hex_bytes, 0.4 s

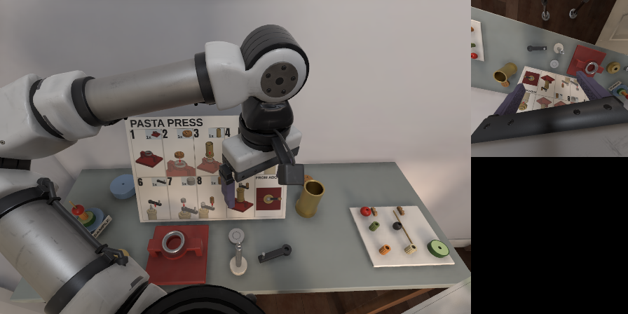R 39 337 243, 0 100 -1, -87 -1 -50, 102. Base. Camera 1436, 0 73 68, 100 0 0

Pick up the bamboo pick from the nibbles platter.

8D061383681182D4D5254800800800
